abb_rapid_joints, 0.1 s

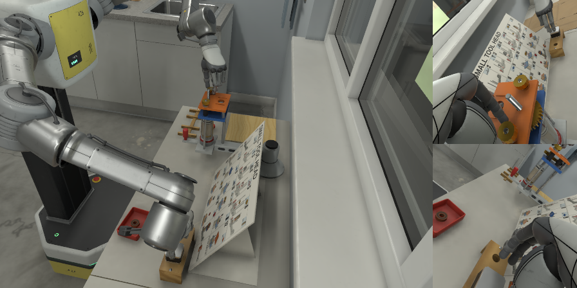R joints 67 69 -86 59 142 -73 -102, 619 -498 122, 0 0 -100, -2 100 0, 58, tips 13 14 134, 25 88 136, 7 88 135, -11 43 72. L joints 106 56 -112 123 60 -29 59, 593 42 288, -1 1 -100, -64 76 1, 18, tips 15 -27 134, 16 -75 135, 7 -47 80, -11 -43 71. Torso joints 729. Base. Camera 779 -954 816, -12 78 -61, 98 19 5
T_ROB_R: MoveAbsJ [67.1,68.7,-85.8,58.9,142.1,-73.4,-102.3], vmax, fine, tool0;
T_ROB_R: g_MoveTo 58.0;
T_ROB_R: Set_thumb [12.5,13.8,134.2];
T_ROB_R: Set_index [25.4,88.1,135.6];
T_ROB_R: Set_middle [6.8,87.9,135.3];
T_ROB_R: Set_ring [-10.6,43.4,71.9];
T_ROB_L: MoveAbsJ [106.4,55.9,-112.3,123.1,59.7,-28.9,59.1], vmax, fine, tool0;
T_ROB_L: g_MoveTo 18.3;
T_ROB_L: Set_thumb [14.7,-26.6,133.8];
T_ROB_L: Set_index [16.3,-75.2,135.1];
T_ROB_L: Set_middle [7.0,-47.0,79.8];
T_ROB_L: Set_ring [-10.8,-43.2,71.3];
Set_torso [728.5];
Set_base [0.0,0.0,0.0];

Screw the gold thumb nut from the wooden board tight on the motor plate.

T_ROB_R: MoveAbsJ [67.0,68.6,-85.7,58.6,142.1,-73.5,-102.5], vmax, fine, tool0;
T_ROB_R: g_MoveTo 58.4;
T_ROB_R: Set_thumb [12.4,13.9,134.3];
T_ROB_R: Set_index [25.4,87.8,134.8];
T_ROB_R: Set_middle [6.8,88.2,135.4];
T_ROB_R: Set_ring [-10.6,42.6,71.3];
T_ROB_L: MoveAbsJ [102.3,53.3,-106.0,127.0,48.9,-52.6,92.0], vmax, fine, tool0;
T_ROB_L: g_MoveTo 18.4;
T_ROB_L: Set_thumb [14.9,-26.9,133.8];
T_ROB_L: Set_index [16.1,-74.6,135.1];
T_ROB_L: Set_middle [6.9,-47.1,80.0];
T_ROB_L: Set_ring [-10.8,-43.1,71.3];
Set_base [0.0,0.1,0.0];
